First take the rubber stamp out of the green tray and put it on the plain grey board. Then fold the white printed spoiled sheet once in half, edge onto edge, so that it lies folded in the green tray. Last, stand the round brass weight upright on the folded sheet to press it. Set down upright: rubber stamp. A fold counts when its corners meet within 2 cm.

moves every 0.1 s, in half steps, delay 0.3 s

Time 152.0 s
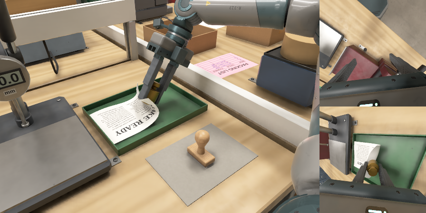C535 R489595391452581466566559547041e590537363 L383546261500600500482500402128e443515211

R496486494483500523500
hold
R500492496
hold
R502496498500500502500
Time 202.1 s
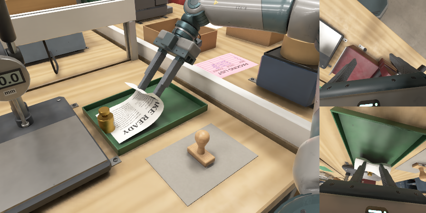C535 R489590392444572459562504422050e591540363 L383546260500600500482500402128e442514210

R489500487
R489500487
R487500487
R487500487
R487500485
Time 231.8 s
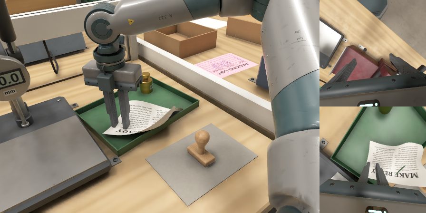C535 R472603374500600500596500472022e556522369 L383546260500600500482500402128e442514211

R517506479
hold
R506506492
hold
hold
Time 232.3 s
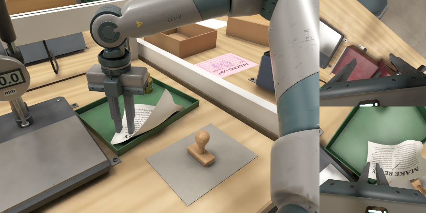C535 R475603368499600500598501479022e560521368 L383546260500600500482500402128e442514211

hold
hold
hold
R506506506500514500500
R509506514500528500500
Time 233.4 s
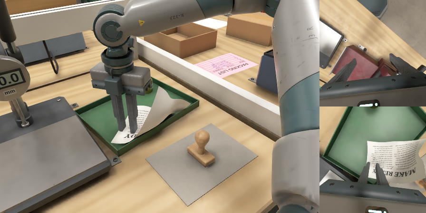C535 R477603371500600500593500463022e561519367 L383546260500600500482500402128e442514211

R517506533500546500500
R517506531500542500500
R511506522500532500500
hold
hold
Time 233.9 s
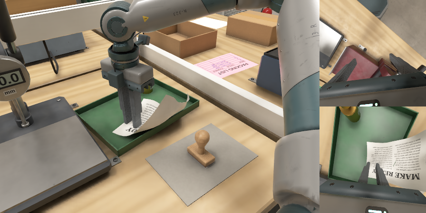C535 R480603377500600500576500436022e562517365 L383546260500600500482500402128e443515211

hold
R504506500
hold
R504506500500500500503
R508506502500508500500
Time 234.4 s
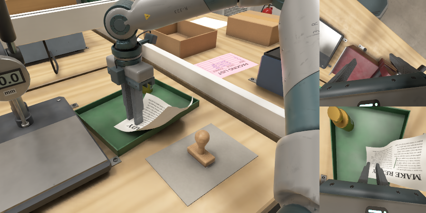C535 R481603380500600500567500426022e562516364 L383546260500600500482500402128e443515211

R514506505500518500503
R520506507500530500500
R524506509500536500503
R524504509500536500500
R522500509500532500503
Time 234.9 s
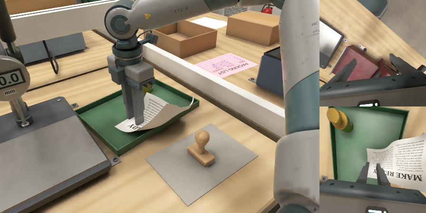C535 R481603380500600500564500424027e563515364 L383546260500600500482500402128e443515211

R518494507500524500500
R512486503500516500505
R508476498502506500500
R506466494502500500508
R508454490502494500500
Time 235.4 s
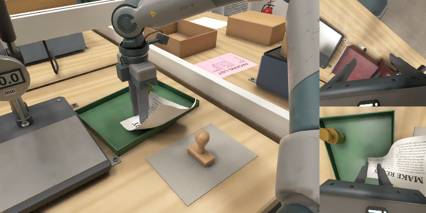C535 R485603382500600500547500412033e564512362 L383546260500600500482500402128e443515211

R511446484500490500508e512490491
R511438482500486500500
R513434479500484500509
R515436475500484500500
R521440469500484500518
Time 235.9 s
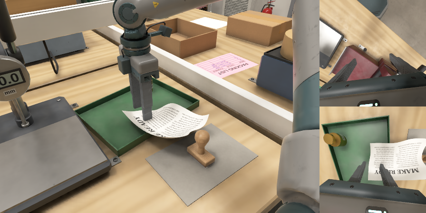C535 R486596381500600500547500412054e567509359 L383546260500600500482500402128e442514211

R526450461500482500500
R534460455500478500515
R536472452500476500500
R536482452498476498500
R530490461500482498500
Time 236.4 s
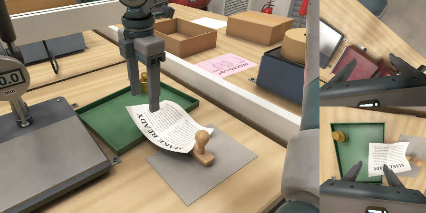C535 R489586377499600501555501417081e571506355 L383546260500600500482500402128e442514210

R519494475
hold
hold
hold
R508506492
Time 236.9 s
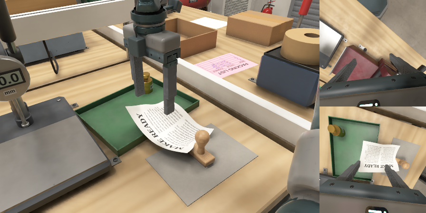C535 R495582369500600501566501425096e578504352 L383546260500600500482500402128e442514210

R515516489498500500497
R521524485
R523528485
R525530483
R525532483e518516501
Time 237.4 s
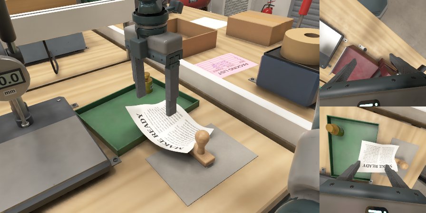C535 R496583368500600500567500425093e579505351 L383546260500600500482500402128e442514210

R521532485 Le500502500
R515532489
R510530494
R504528496
R502526498
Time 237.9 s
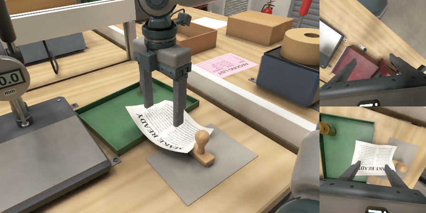C535 R500590366500600500567500425093e583507351 L383546260500600500482500402128e443515211

R502526498
R502526498
R500524500
R496520504
R492514510
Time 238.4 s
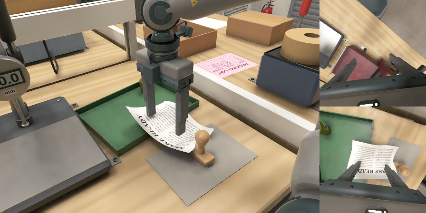C535 R501596365500600500567500426093e583509352 L383546260500600500482500402128e442514210

R487510513
R483506517
R483502517
R483500517
hold
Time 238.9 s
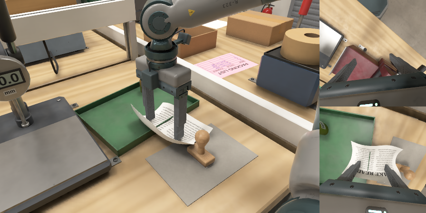C535 R500600366500600500567500425093e581510354 L383546260500600500482500402128e442514210

hold
hold
hold
R498498502490500492497
R496496506481500481495
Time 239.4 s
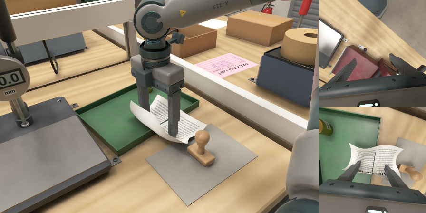C535 R497600370500600499567499425093e578511356 L383546260500600500482500402128e442514210

R494494508469500473500
R492494508465500468497e414542552
R490494510467500471500 Le500504500
R485494511471500477500
R479494517481500485500
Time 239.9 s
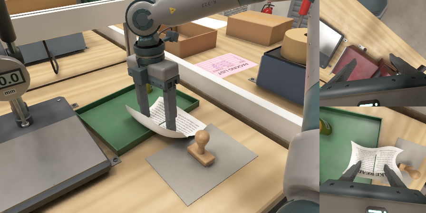C535 R496600371507599492566489426088e573513360 L383546260500600500482500402128e442514210

R473496521490500492500
R469498527
R467500529
R465500529
R465502529
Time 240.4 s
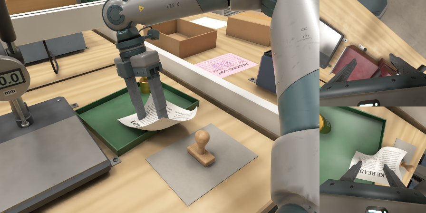C535 R493599374522594475563466430085e559520367 L383546260500600500482500402128e442514210

R465502529
R465502529
R465502529500500500503
R465502529
R465502529
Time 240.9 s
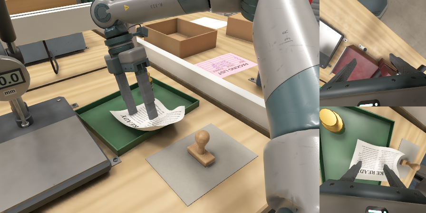C535 R486599379523594474563466430084e550521369 L383546260500600500482500402128e442514210

R467500527502500502500
R475490521506500506500
R485476511510500508500
R496462506513500513497e522490495
R502452502515500513493e532488493 Le500502500
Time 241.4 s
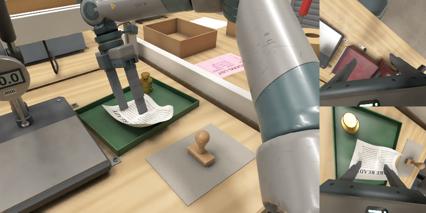C535 R478599386523594474563466430087e540521370 L383546260500600500482500402128e442514210

R504452504515500513500e532488493
R504454508514500511497
R504454510512500511500
R506454510512500511496
R505452512512500511500
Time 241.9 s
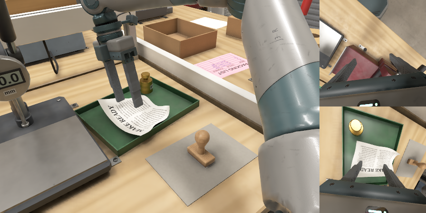C535 R477593387516597481565475428080e545519369 L383546260500600500482500402128e442514210

R505452512512500509497
R506452510512498509500
R506456510510498508500
R506468506
R504480502504500504500
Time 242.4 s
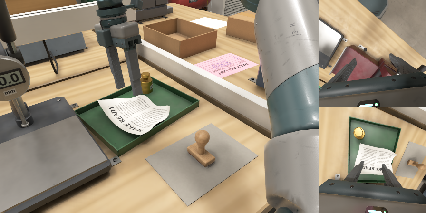C535 R477584390509599489566486426070e551516367 L383546261500600500482500402128e442514210

hold
R502496498
hold
hold
R500510496502500502493
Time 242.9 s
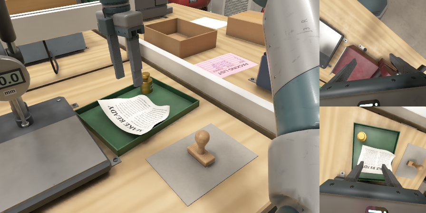C535 R478579391505600493567491426070e554514365 L383546261500600500482500402128e442514210

R498524492504500502482
R496542490506500504500
R495554488508500506488
R495564486508500508500
R495570486510500508500
R497574488e513540517
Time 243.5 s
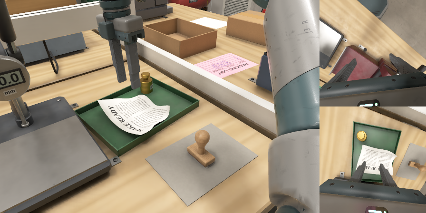C535 R478582391505600495567493426052e555515366 L383546261500600500482500402128e442514210

R496574490504500504500
R492568498502494502500
R486558507500488502500
R471536517500476500500
R461512524500468500500
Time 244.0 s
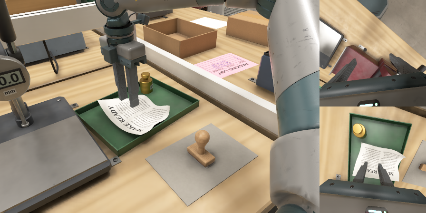C535 R476596389500600500567500426040e559521368 L383546260500600500482500402128e442515211

R467480523
R481452517500484502503
R497432514502498502500
R507424516502504502500
R513424523502508500500
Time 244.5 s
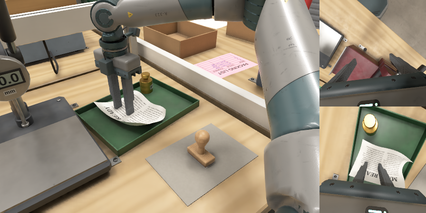C535 R471603392501600500577499436040e553527371 L383546261500600500482500402128e443515211

R517430529500510500504
R524440539500510500500e500488494
R532452547500510500500 Le498500496
R542470554500510500500
R546484558500510500504
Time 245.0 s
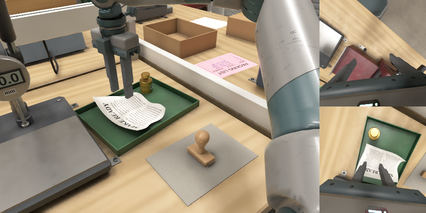C535 R472590396500600500576500435047e553521369 L383546260500600500482500402128e443515211

R547494560500510500500
R547498562500510500500
R547498560502510498500
R544498556502508498503
R538498548502506498500
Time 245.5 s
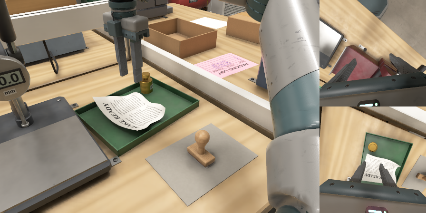C535 R478584407499600499571500430051e555522369 L383546260500600500482500402128e442514210

R530498537502506500500
R521498523
hold
hold
hold
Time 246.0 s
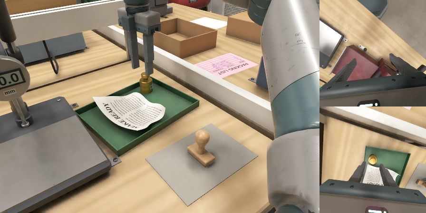C535 R486584418500600500568500426054e557524370 L383546260500600500482500402128e442514210

hold
R495498480500500500496
R488498459500500500490
R479500437e504498498
R473502423500500500496 Le500502502
R469512419
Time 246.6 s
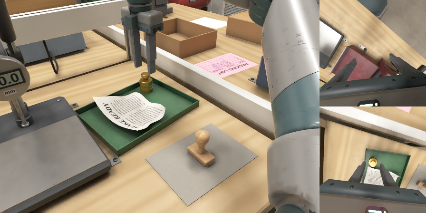C535 R487584419500600500567500425051e557524370 L383546261500600500482500402128e442514210

R471526421
R475546433
R478562447
R486570463
R491568478
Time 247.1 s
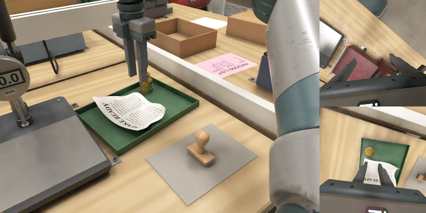C535 R482586406500600501567500425040e559523369 L383546260500600500482500402128e442514210

R497554486
R500542492
R500532496
R502528496
hold
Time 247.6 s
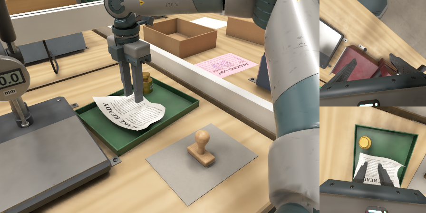C535 R479599399500600500567500425040e559526370 L383546261500600500482500402128e442514210

R502512498
R502508498
hold
hold
hold
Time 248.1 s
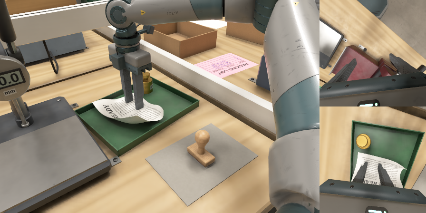C535 R479603399500600500567500425040e559528371 L383546260500600500482500402128e442514210

R500506500500496500500
R498506504500490500500
R496506506502486500500
R494506508502484500500
R494506508502484502500
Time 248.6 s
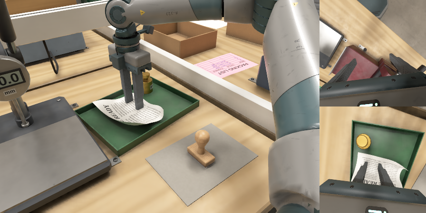C535 R479603399500600500567500426040e559528371 L383546260500600500482500402128e442514210

R494506510502484502500
R494506510502484502500
R494506508502486500500e492520508
R496506506502490500500
hold
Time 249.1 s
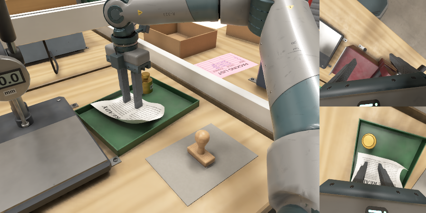C535 R477603400500600499574500433040e558530372 L383546260500600500482500402128e442514210

R500504502502496502497
hold
hold
hold
hold
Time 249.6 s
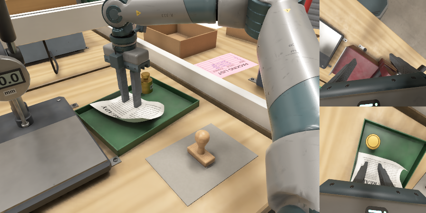C535 R476603401500600500578500437038e557532373 L383546260500600500482500402128e442515211

hold
R502498500
R502490500500500500503
R502482500
R502470498
R504454498500502500500
R504438502500504500504
R506424508500508500500
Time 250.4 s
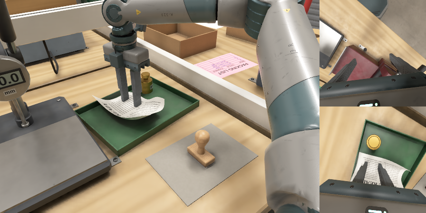C535 R476603402500600500578500438041e557532373 L383546261500600499482500402128e442515211

R509418514500510500503
R519424527502512500500
R528438539500512500503
R538456554502514500500
R545474564500516500500
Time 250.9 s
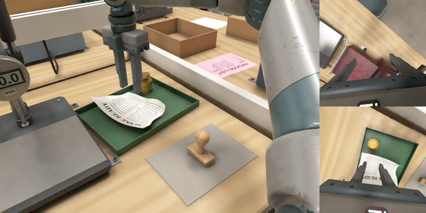C535 R477590403500600500576500435048e556526371 L383546261500600500482500402128e442514211

R547496566500516500500
R543514562500514500500
R532534543
R519546525e505536512
R510538508
